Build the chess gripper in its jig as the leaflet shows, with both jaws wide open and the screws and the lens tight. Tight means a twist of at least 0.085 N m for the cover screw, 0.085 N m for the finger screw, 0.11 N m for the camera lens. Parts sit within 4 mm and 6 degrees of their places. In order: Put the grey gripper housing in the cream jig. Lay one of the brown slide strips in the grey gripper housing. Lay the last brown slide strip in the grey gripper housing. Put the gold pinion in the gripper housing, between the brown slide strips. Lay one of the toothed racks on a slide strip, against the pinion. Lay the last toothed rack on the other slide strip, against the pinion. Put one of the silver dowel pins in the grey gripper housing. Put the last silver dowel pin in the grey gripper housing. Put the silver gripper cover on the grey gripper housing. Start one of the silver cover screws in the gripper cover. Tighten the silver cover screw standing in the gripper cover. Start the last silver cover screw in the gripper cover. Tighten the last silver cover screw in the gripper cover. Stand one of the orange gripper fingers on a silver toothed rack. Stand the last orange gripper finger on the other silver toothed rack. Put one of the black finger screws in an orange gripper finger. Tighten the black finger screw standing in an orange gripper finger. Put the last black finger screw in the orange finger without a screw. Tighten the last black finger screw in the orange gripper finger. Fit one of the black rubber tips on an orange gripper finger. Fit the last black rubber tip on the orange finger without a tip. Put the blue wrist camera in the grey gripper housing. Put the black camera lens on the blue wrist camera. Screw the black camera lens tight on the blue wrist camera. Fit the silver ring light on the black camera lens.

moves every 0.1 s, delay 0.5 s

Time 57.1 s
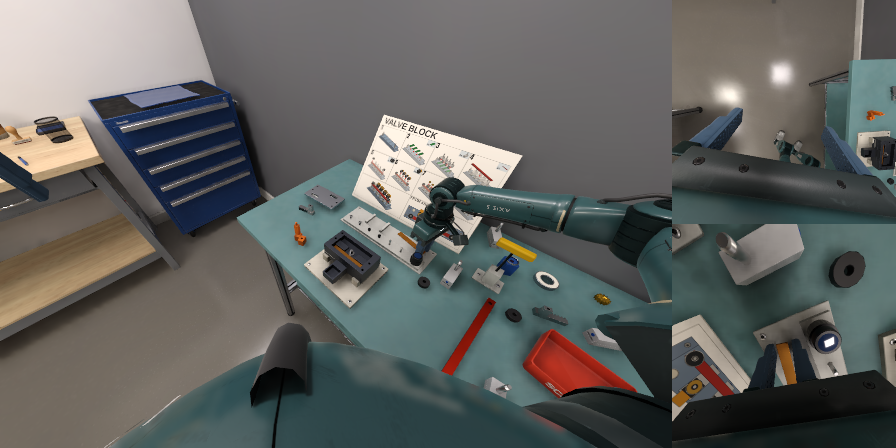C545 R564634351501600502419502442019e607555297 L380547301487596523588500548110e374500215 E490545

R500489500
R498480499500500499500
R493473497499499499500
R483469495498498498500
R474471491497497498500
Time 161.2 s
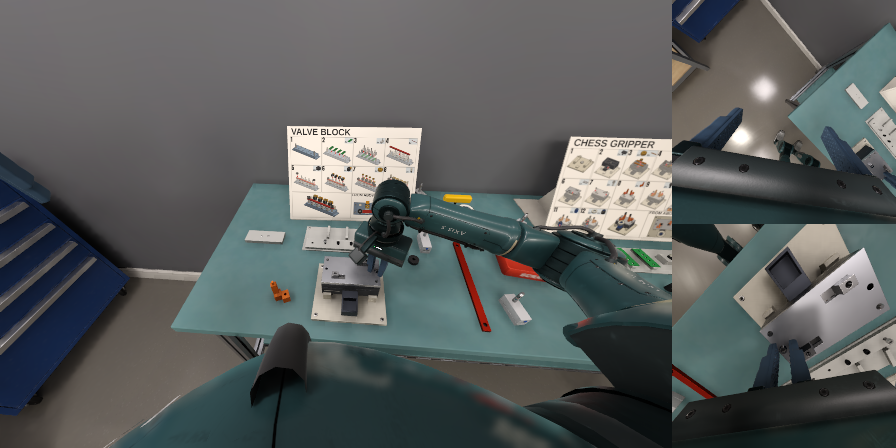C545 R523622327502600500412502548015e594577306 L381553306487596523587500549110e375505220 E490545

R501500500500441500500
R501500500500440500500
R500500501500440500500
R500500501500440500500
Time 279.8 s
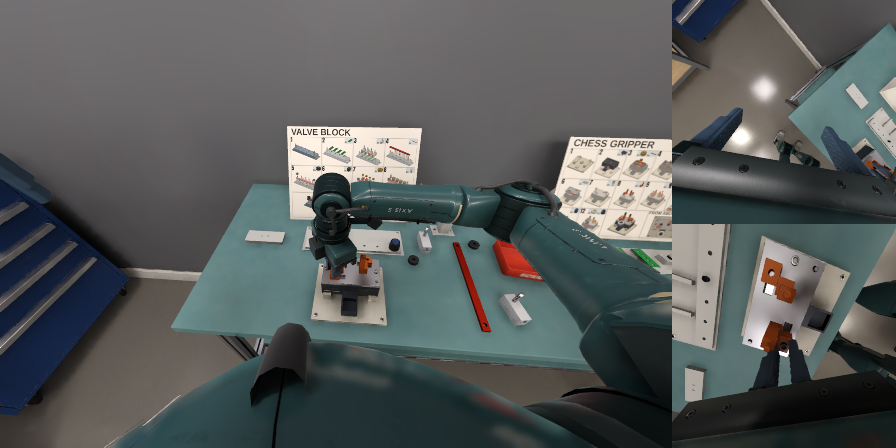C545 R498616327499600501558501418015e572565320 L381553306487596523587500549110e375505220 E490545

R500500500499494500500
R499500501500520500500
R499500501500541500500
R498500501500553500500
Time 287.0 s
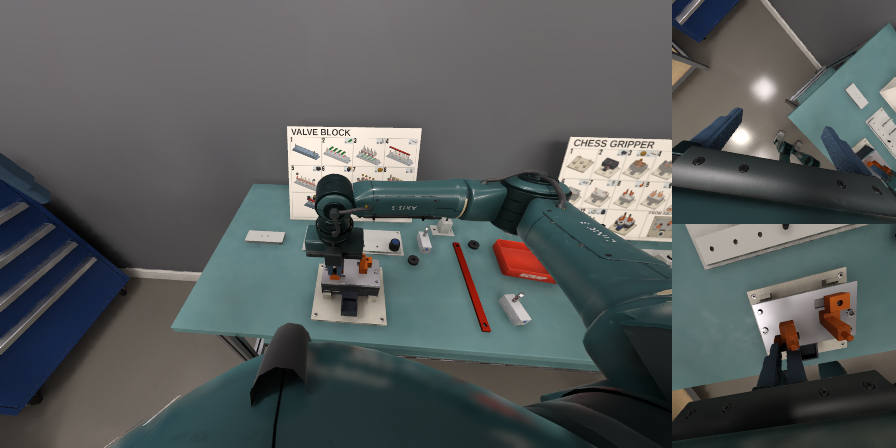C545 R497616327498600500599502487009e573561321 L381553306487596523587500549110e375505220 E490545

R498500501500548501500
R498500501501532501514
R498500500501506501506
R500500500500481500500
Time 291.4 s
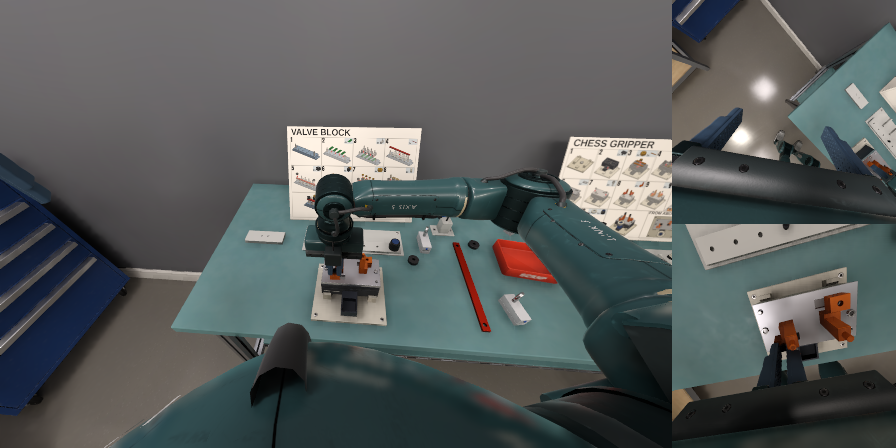C545 R497616327498600500600502495009e573561321 L381553306487596523587500549110e375505220 E490545

R498500502500547501500
R498500502500532501514
R498500501500507501506
R498500500501481500500
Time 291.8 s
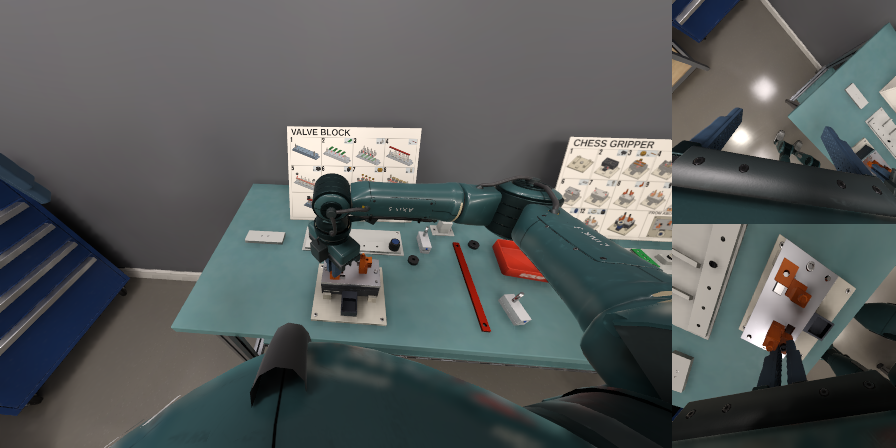C545 R498616327499600501554501416009e572564321 L381553306487596523587500549110e375505220 E490545

R500500499501459500500
R501500498500446500500
R502500498500442500500
R501500498500441500500
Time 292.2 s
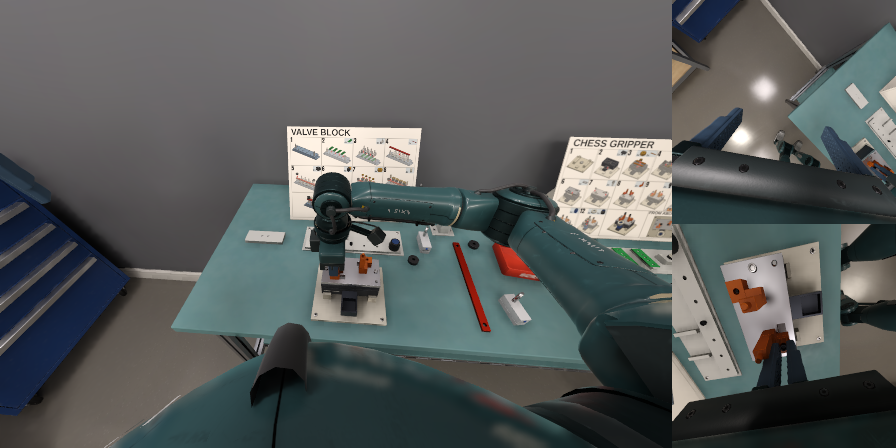C545 R499616327499600501498501400014e572567320 L381553306487596523587500549110e375505220 E490545

R501500499499440500500
R502500499499442500500
R502500500500453500500
R501500500500468500485
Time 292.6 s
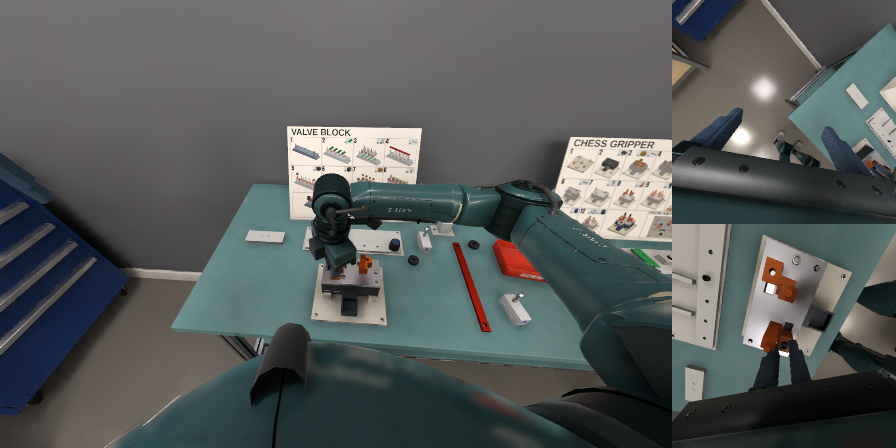C545 R498616327499600501549502413015e572565320 L381553306487596523587500549110e375505220 E490545

R500500500500493500500
R499500500500519500500
R498500500500541500500
R498500501500554500500
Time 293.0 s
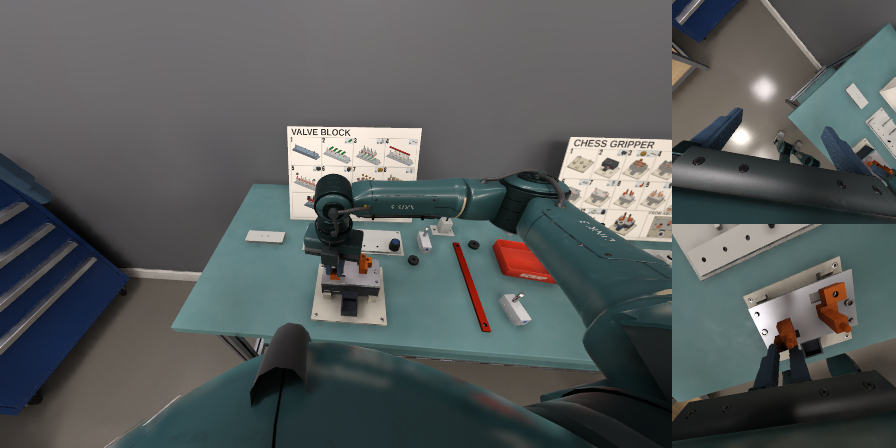C545 R497617326498600499598501482015e573561321 L381553306487596523587500549110e375505220 E490545

R498500501500559500500
R498500501500560500500
R498500501500560500500e498512497
R498500502501557501500
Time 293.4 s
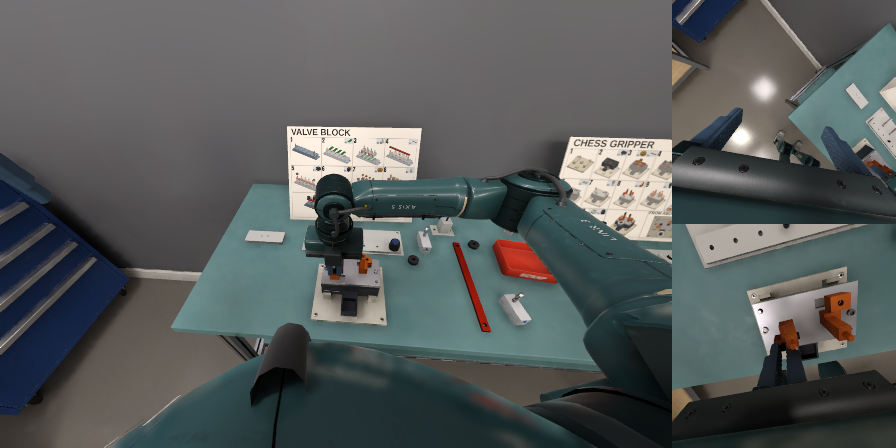C545 R497617326499600499599501488008e573560321 L381553306487596523587500549110e375505220 E490545

R498500502501548501500
R499500501500532501514
R499500500500506500507
R500501500500481500500
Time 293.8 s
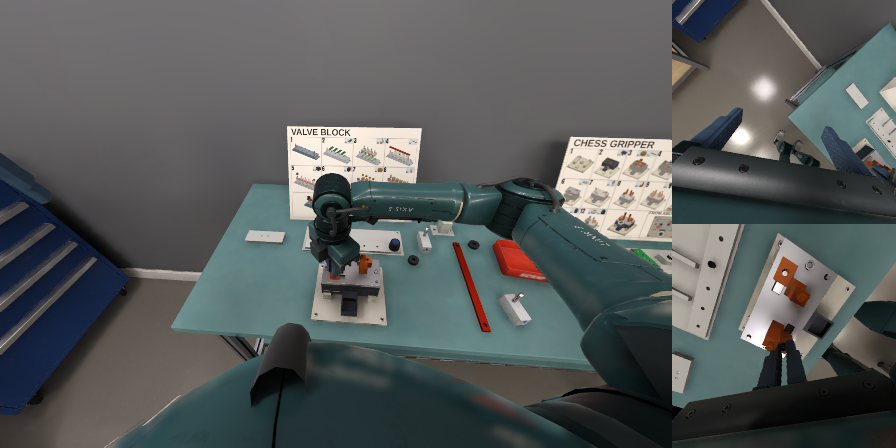C545 R498617327499600500554501416008e572564321 L381553306487596523587500549110e375505220 E490545

R501500499500460500500
R502500499500446500500
R501500498500441500500
R501500499500440500500
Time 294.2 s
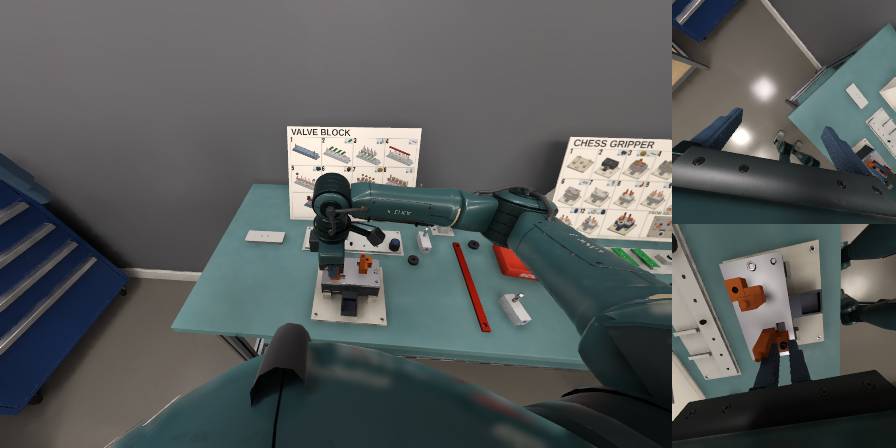C545 R498617326499600501498501400017e572568320 L381553306487596523587500549110e375505220 E490545

R502500499500440500500
R502500500500442500500
R502500499499453500500
R501500499499468500485
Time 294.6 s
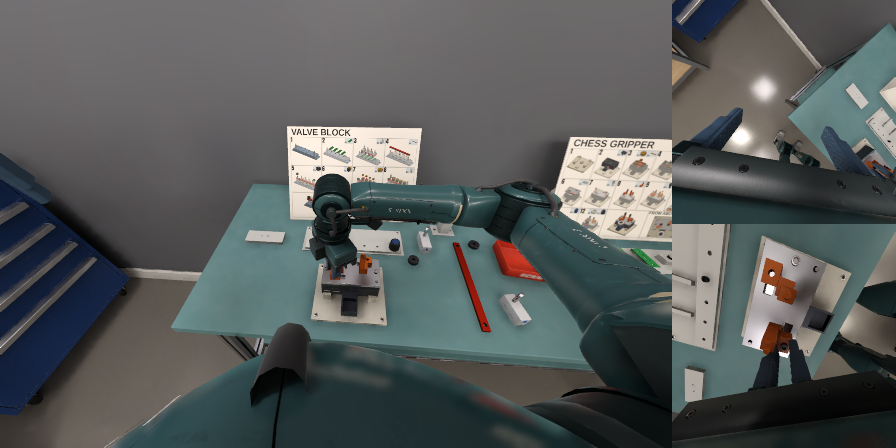C545 R498617327499600501548501412015e572565320 L381553306487596523587500549110e375505220 E490545

R500500500500494500500
R499500500500519500500
R498499501500541500500
R498499501500554500500
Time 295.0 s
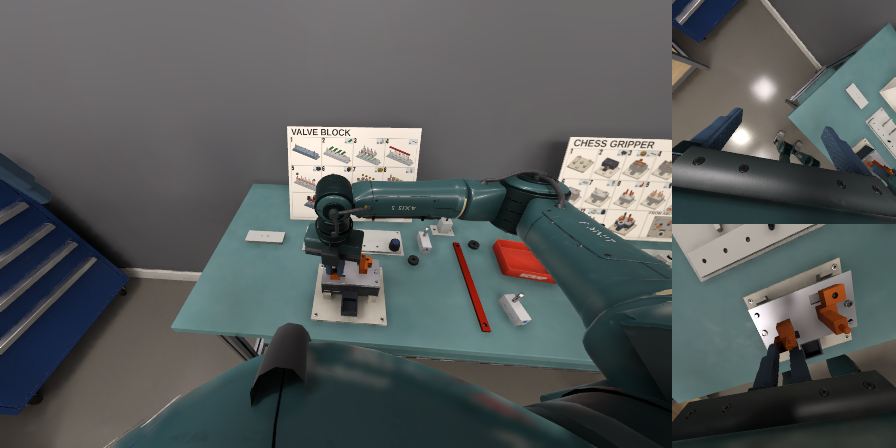C545 R497617327499600500600501491015e573561321 L381553306487596523587500549110e375505220 E490545

R498499501501558500500
R498499502501559500500
R498500502500560500500
R499500503500559500500
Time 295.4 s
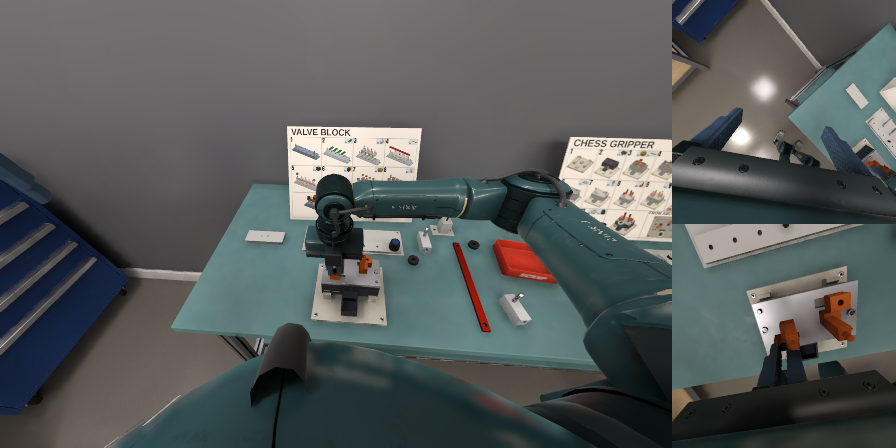C545 R497617326498600499599501487009e573561321 L381553306487596523587500549110e375505220 E490545

R499500502501548500500
R499500502501535501500
R499500501501519501500
hold
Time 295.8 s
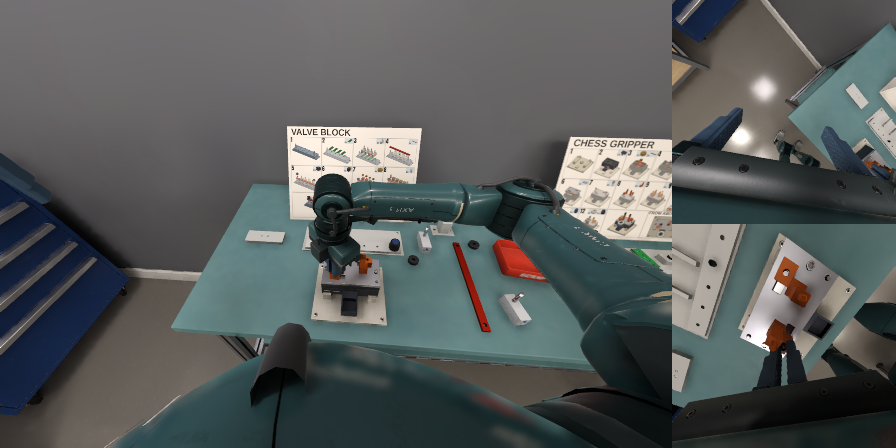C545 R498617327499600500564501423009e572564321 L381553306487596523587500549110e375505220 E490545

R499499501
hold
R499499501501497500515
R499500501501487500506
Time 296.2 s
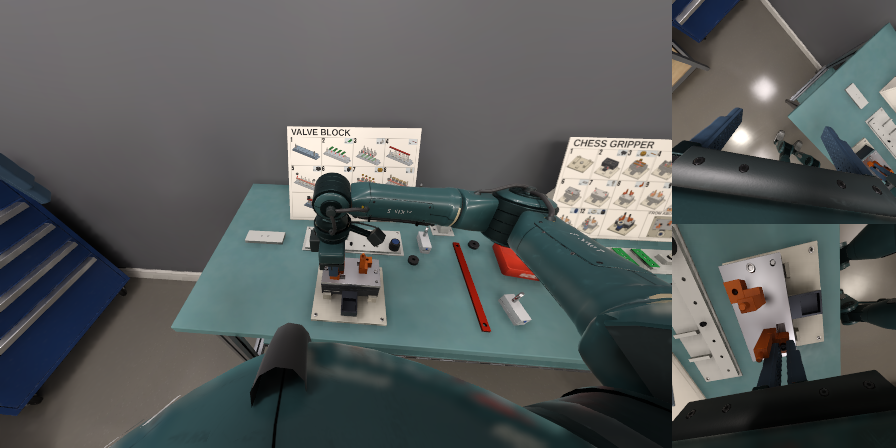C545 R499617326499600501494501400009e572567320 L381553306487596523587500549110e375505220 E490545

R499500500500474501500
R500500499500459500500
R501500498500446500500
R501500498500441500500
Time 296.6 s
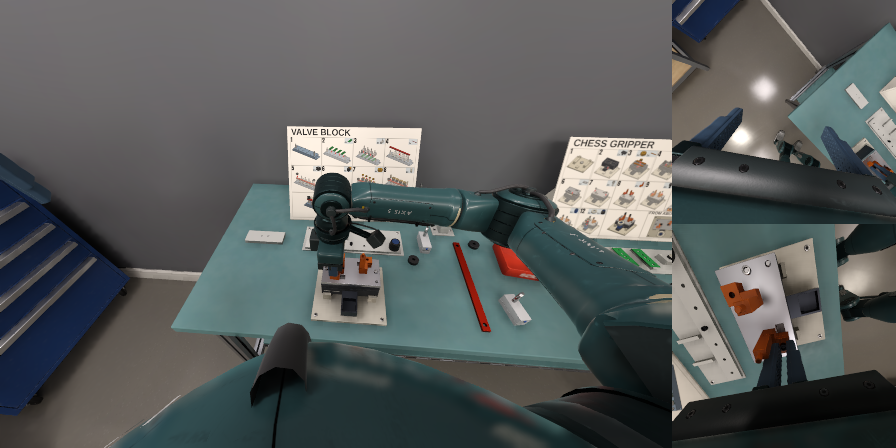C545 R499617326500600501492501400009e572568320 L381553306487596523587500549110e375505220 E490545

R502500499500440500500
R501500499500441500500
R501500499500442500500
R501500499500452500500
